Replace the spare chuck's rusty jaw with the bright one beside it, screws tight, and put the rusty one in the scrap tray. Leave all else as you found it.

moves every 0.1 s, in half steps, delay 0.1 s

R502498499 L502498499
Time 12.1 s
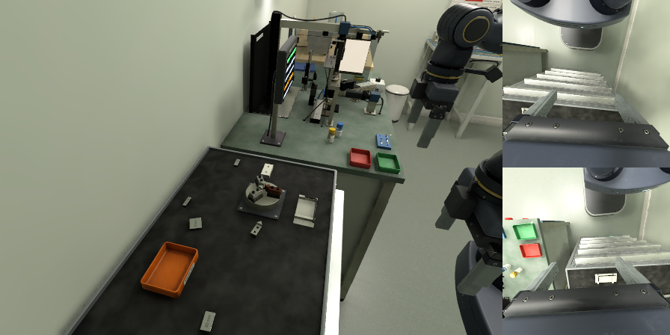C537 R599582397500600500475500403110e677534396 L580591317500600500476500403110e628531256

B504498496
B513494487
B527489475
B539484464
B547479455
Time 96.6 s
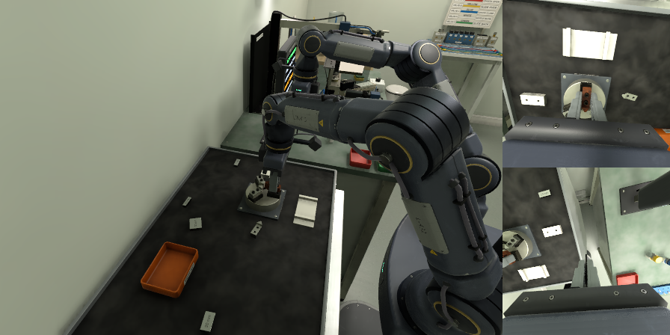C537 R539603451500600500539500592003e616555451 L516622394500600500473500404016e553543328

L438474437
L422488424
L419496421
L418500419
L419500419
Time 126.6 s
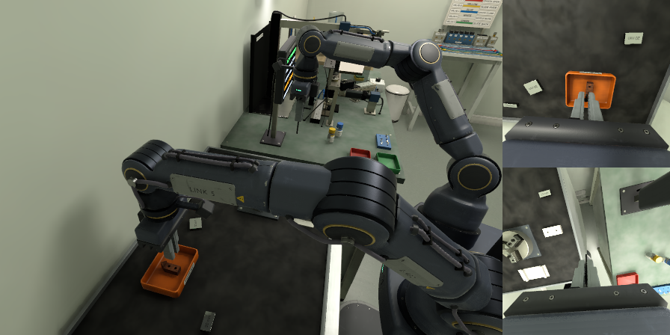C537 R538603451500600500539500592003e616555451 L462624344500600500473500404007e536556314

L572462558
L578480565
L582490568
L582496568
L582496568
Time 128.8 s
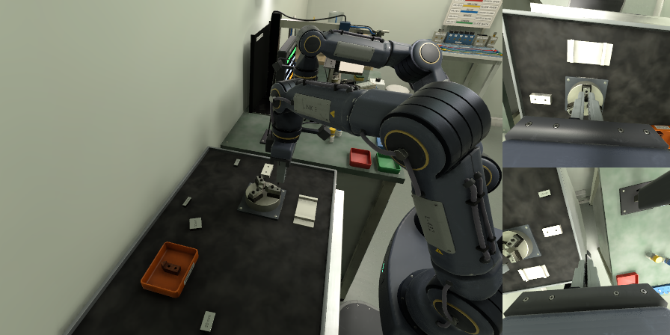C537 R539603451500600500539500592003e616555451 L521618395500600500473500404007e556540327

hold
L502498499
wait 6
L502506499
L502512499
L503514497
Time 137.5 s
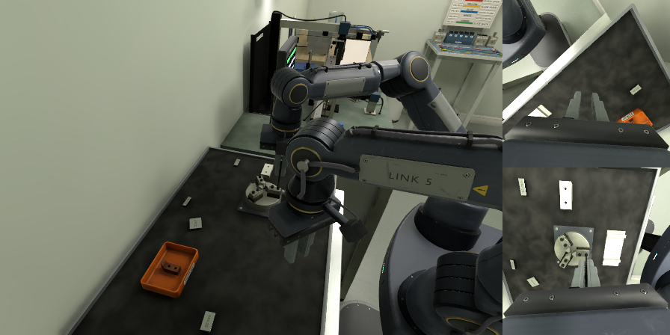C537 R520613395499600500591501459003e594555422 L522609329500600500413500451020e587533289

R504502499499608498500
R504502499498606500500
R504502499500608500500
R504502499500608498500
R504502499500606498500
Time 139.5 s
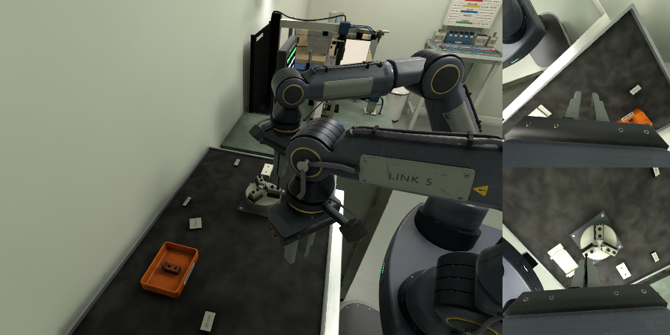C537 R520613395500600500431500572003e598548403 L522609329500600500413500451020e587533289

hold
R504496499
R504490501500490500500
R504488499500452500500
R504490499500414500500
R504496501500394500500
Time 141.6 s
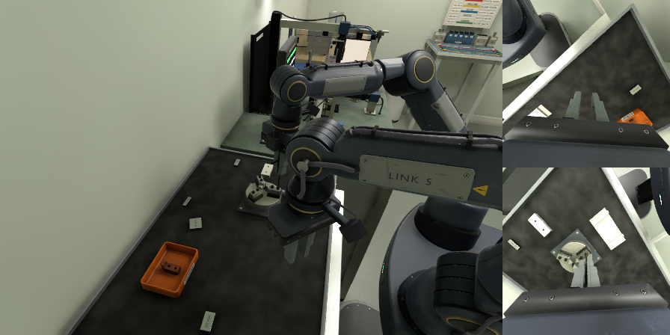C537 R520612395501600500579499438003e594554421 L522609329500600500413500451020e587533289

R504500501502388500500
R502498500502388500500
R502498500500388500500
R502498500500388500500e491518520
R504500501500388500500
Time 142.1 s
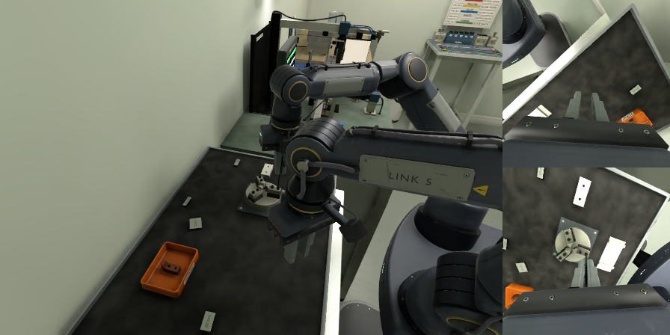C537 R520612395500600500593500536003e592558425 L522609329500600500413500451020e587533289

R502500500500390500500
R502500500500390502500
R502502500500396502500
R504504501500434500500
R504506501
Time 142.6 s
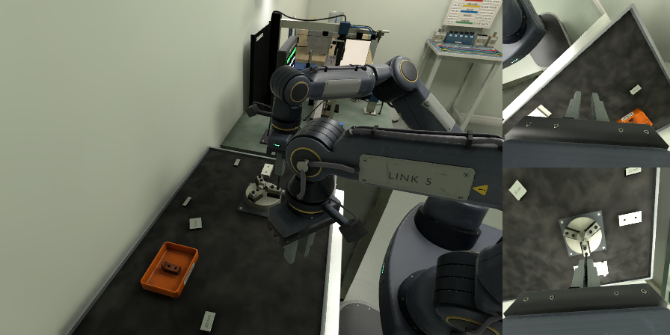C537 R520613395500600500523500597003e591561428 L522609329500600500413500451020e587533289

R504504499500496500500
hold
hold
R502498500498546500500
R504498501498592500500
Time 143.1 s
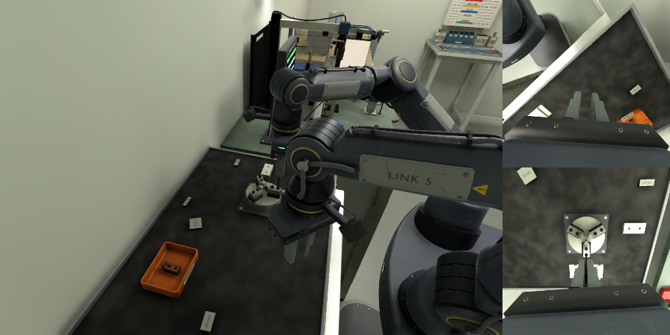C537 R520613395500600500530500595003e591561428 L522609329500600500413500451020e587533289

R504498501500612500500
R504498499500612500500e502490486
R504498499500610498500
R504498501500610498500
R504498501500612500500
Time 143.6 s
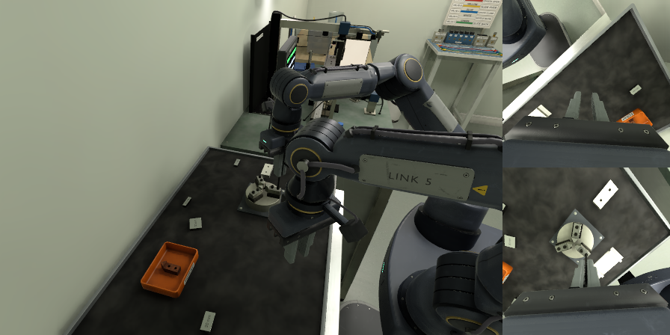C537 R520613395500600500597500524003e593557424 L522609329500600500413500451020e587533289

R504498499500610500500
R504498499500614500500
R504498499500614500500
R504498499500610500500
R504498499498614500500
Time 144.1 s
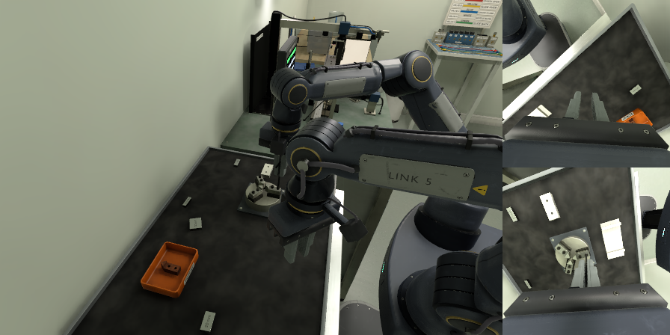C537 R520613395500600500578500437003e595553419 L522609329500600500413500451020e587533289

R504498499498612500500e503494488
R504498499500610500500
R504498499500612500500
R504498499500610500500
R504498501498614500500
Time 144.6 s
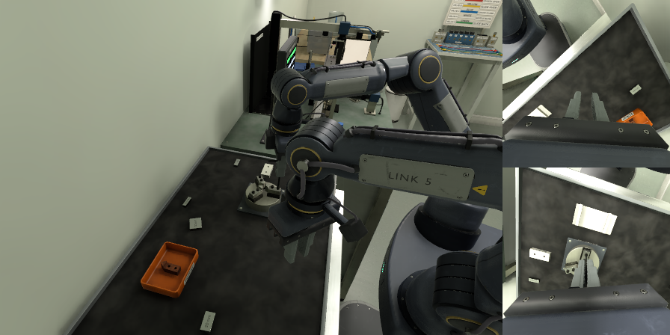C537 R520613395500600500488500401003e596551415 L522609329500600500413500451020e587533289

R504498501498614500500
R502498499498614500500
R502498499500612500500
R502500499500612500500
R504500499500610500500
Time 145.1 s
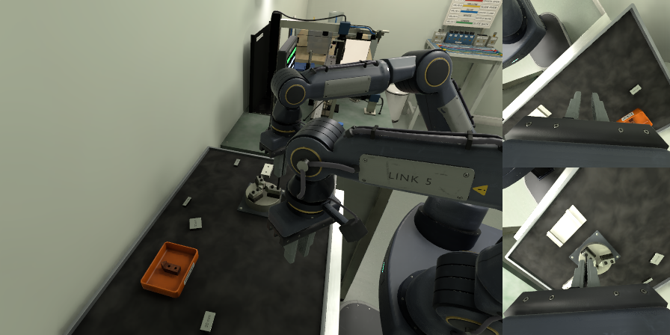C537 R520613395500600500409500459003e597549409 L522609329500600500413500451020e587533289

R502502499500612500500
R502502500498610500500e500500485
R502502500498612500500
R504502501500606500500
R504502499500568500500
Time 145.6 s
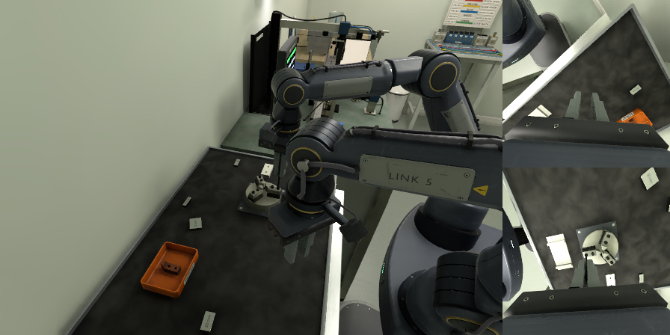C537 R520613395500600500417500556003e598548403 L522609329500600500413500451020e587533289

R504502499500526500500
hold
hold
R504496501
R504490501498492500500
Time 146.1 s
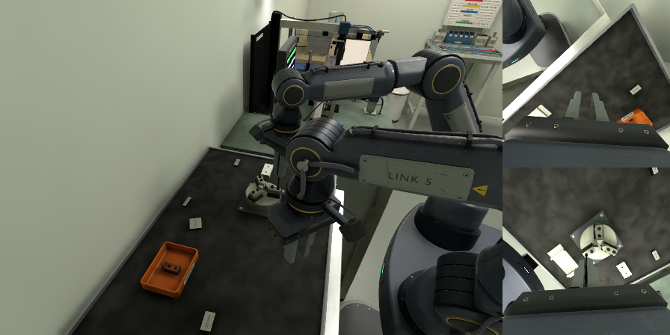C537 R520613395500600501431500572003e598548402 L522609329500600500413500451020e587533289

R504488501498454500500
R504490499500412500500
R504496501500392500500
R501500502500388500500
R503500503500390500500
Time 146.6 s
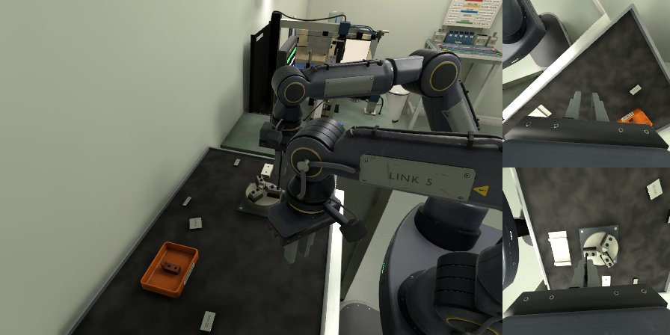C537 R520612394500600500400500508003e597548407 L522609329500600500413500451020e587533289

R504500501500388500500
R504498501500390500500
R504498501500390500500
R504498501500388500500
R504498501500390500500
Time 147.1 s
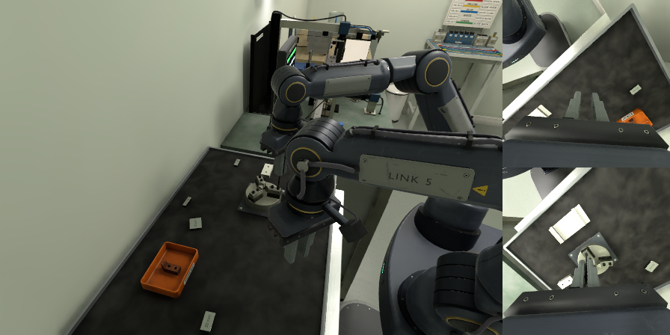C537 R520612395500600500441500419003e597550412 L522609329500600500413500451020e587533289

R502498500500386500500e493512527
R502500500500390500500
R503500503500390500500
R504498501500388500500
R504498501500388500500
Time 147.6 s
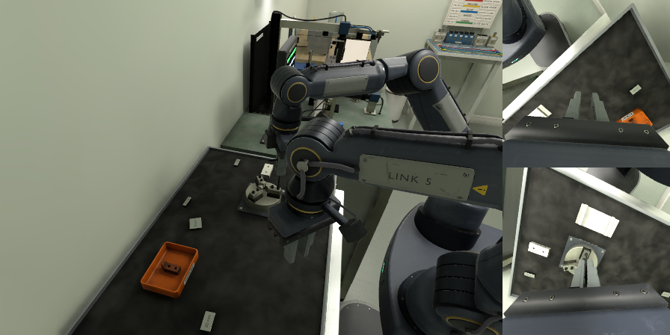C537 R520612395500600500538500408003e595552418 L522609329500600500413500451020e587533289

R502498500500388500500
R502498500500388500500
R502498500500388502500
R502500500500388502500
R502498500500390500500
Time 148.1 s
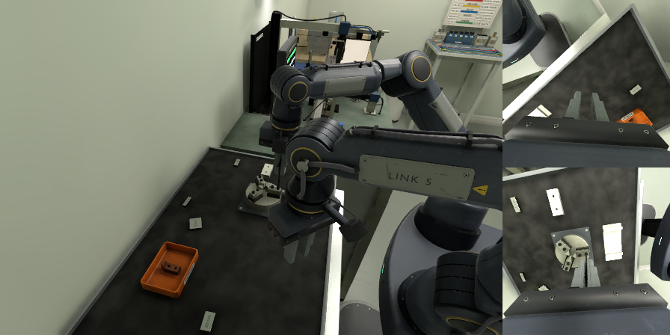C537 R520612395500600500599500485003e594555422 L522609329500600500413500451020e587533289

R502498500500388500500
R502498500500386500500e491520518
R504500501500388500500
R504500501500388500500
R502498500500388502500
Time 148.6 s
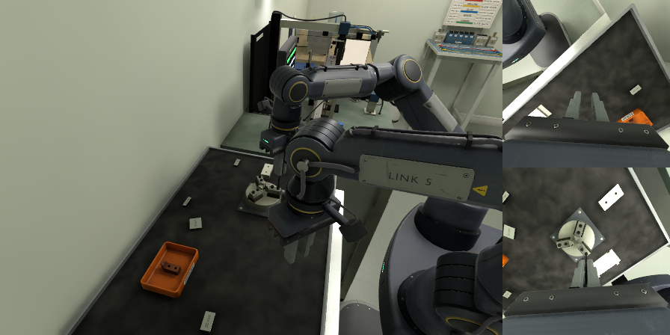C537 R520612395500600500564500577003e592559426 L522609329500600500413500451020e587533289

R502502499500396500500
R502504500500436500500
R504506501500474500500
R504504501
hold
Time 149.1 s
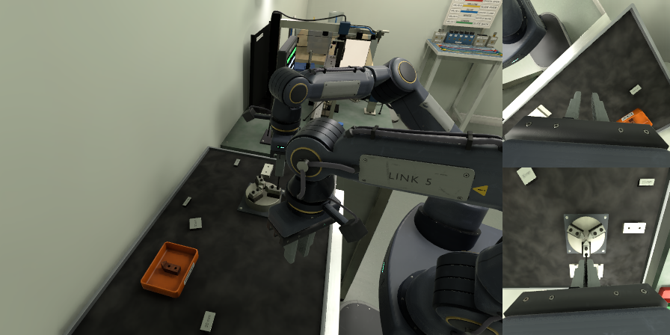C537 R520613395500600500519500598003e591561428 L522609329500600500413500451020e587533289

hold
R504498501500546500500
R504498501500592500500
R504498501500610500500
R504498499500610500500e502492490
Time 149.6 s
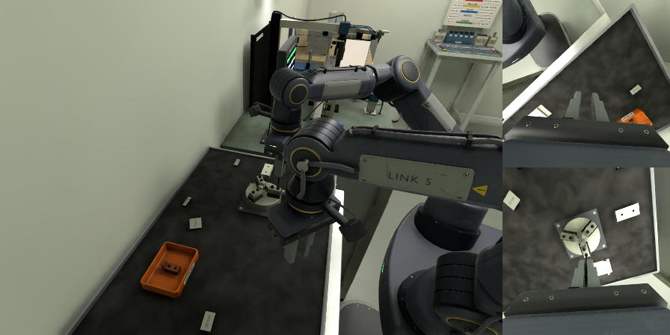C537 R520613395500600500566500575003e592559426 L522609329500600500413500451020e587533289

R504498499500610500500
R504498499498610500500
R504498501498610500500
R504498499500612500500
R504498499500614500500
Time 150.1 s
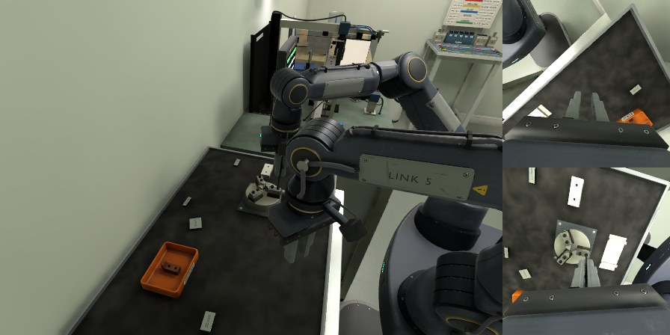C537 R520614395500600500599500483003e594555423 L522609329500600500413500451020e587533289

R504498499500612500500
R504498499498610500500
R504498499498612500500
R502498499498610500500
R502498499498610500500
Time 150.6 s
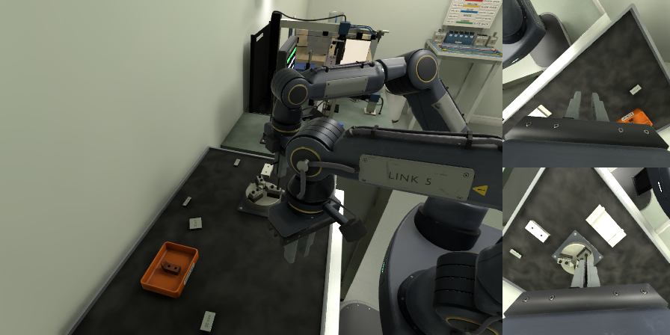C537 R520614395500600500536500407003e596552418 L522609329500600500413500451020e587533289

R502498499498610500500
R504498499500612500500e502494486
R504498499500610500500
R504498501498610500500
R502498500498614500500
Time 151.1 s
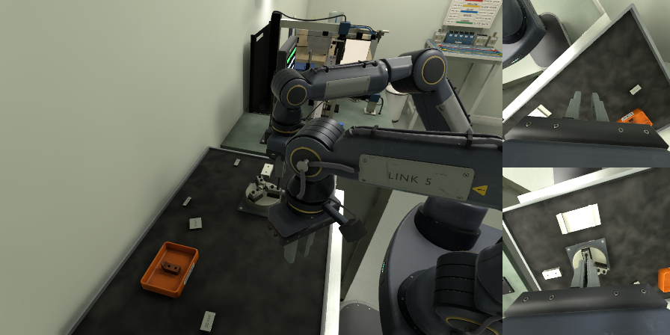C537 R520614395500600500440500420003e597550413 L522609329500600500413500451020e587533289

R502498499500612500500
R502500499500610500500
R504500499500612500500
R502502499498612500500
R502502500498612500500
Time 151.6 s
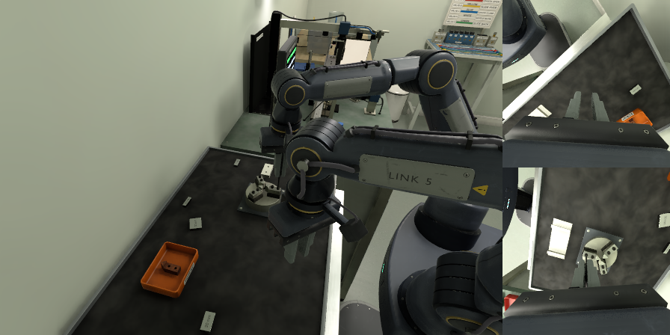C537 R520614395500600500400500509003e597548407 L522609329500600500413500451020e587533289

R502502500500612500500
R502502499500604500500
R504502501500566500500
hold
hold
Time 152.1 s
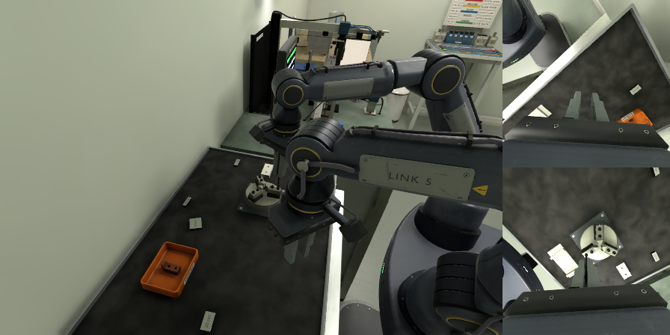C537 R520614395500600500431500572003e598548402 L522609329500600500413500451020e587533289

hold
R504496499
R504490499500492500500
R504488499500454500500
R504490501498414500500
R503496503498394500500
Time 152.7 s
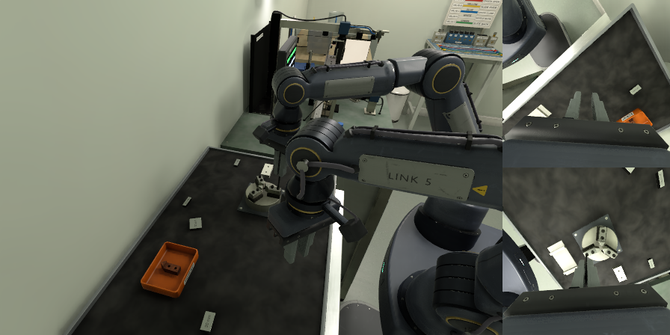C537 R520612394500600500412500547003e598548404 L522609329500600500413500451020e587533289

R501498502500386500500
R504498501500390500500
R504500501500388500500e496508530
R504500501500388500500
R503500503500388500500
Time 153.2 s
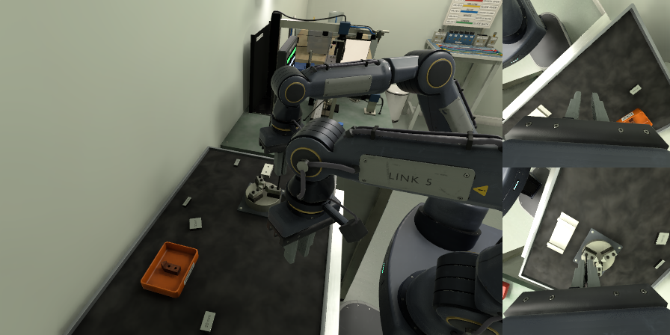C537 R520612394500600500414500449003e597549411 L522609329500600500413500451020e587533289

R504498501500388500500
R504498501500388500500
R504498501500388500500
R502498500500386500500
R502498500500386502500
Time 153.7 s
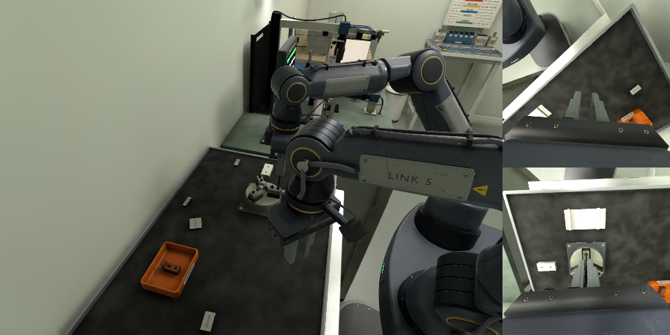C537 R520612395501600500499500400003e596551416 L522609329500600500413500451020e587533289

R502500500500388502500
R503498503500390500500
R504498501500390500500
R502498500500388500500
R502500500500388500500
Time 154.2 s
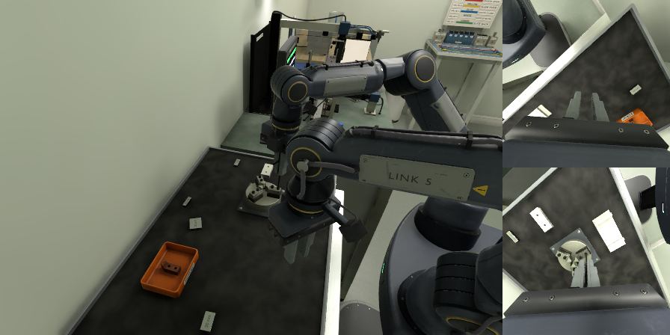C537 R520612395500600500584500446003e595554420 L522609329500600500413500451020e587533289

R501500502500386500500e490518522
R504498501500388502500
R504498501500386502500
R502498500500386500500
R502500500502390500500
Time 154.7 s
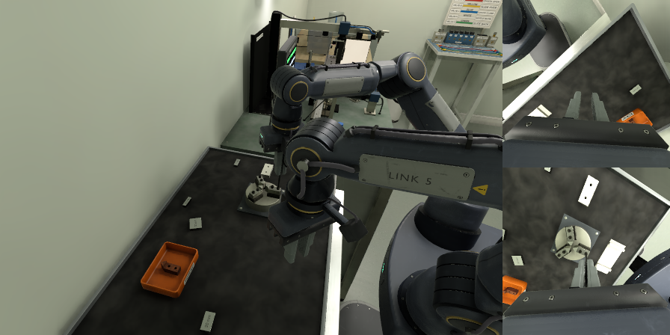C537 R520612395500600500584500554003e592558425 L522609329500600500413500451020e587533289

R502500499500390500500
R502500499500386500500
R502500500500394502500
R504504501500434502500
R504506501
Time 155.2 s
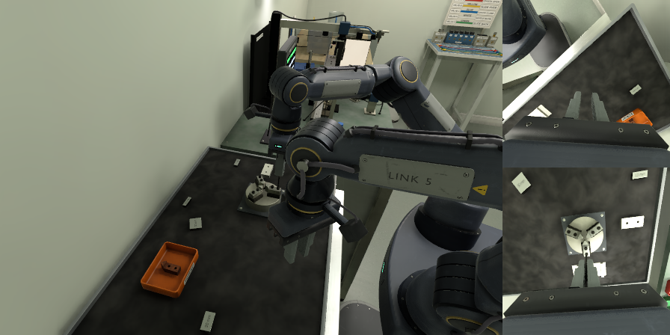C537 R520613395500600500521500598003e591560428 L522609329500600500413500451020e587533289

R502504500500496500500
hold
hold
R502500500
R501498502
R501496502
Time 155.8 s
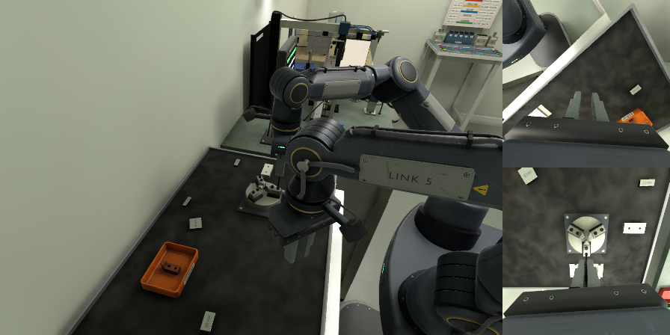C537 R520613395500600500519500598003e591561428 L522609329500600500413500451020e587533289

R504496501
R504500499
R504506501
hold
hold
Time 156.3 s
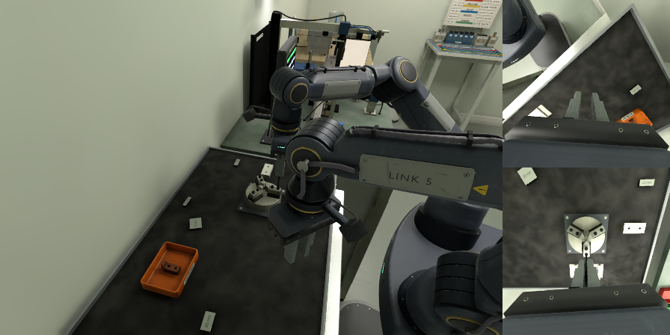C537 R520614395500600500519500598003e591561428 L522609329500600500413500451020e587533289

hold
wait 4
R504500501500544500500e499502498
R504500501500590500500
R504500501500610498500
R504500501500610498500
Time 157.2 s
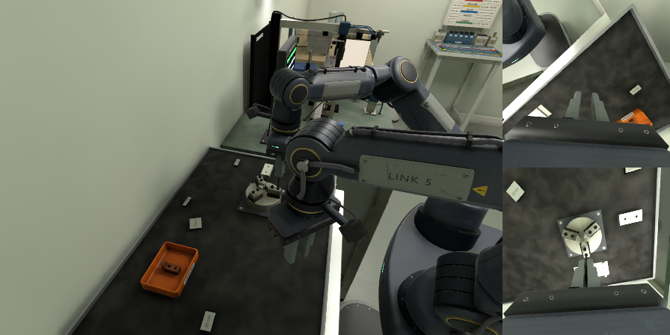C537 R520614395500600500557500582003e592559427 L522609329500600500413500451020e587534289

R504500501500614500500
R504500501500612500500
R504500501500612500500
R504500501500612498500
R504500501500612500500e503490488
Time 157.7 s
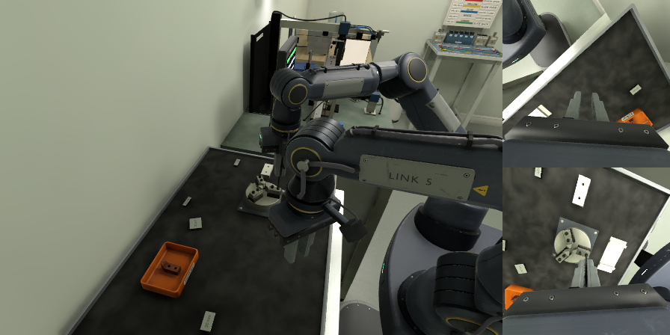C537 R520614395500600500600500494003e594555422 L522609329500600500413500451020e587534289

R504500501500612500500
R504500501500612500500
R504500501500610498500
R504500501500610498500
R504500501500612500500
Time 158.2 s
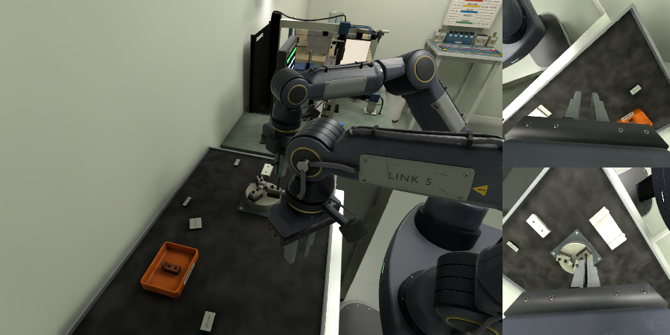C537 R520614395500600500546499411003e595552418 L522609329500600500413500451020e587533289

R504500501502612500500
R504500501502610500500
R504500501500612500500
R504500501500612500500
R502500500500614498500
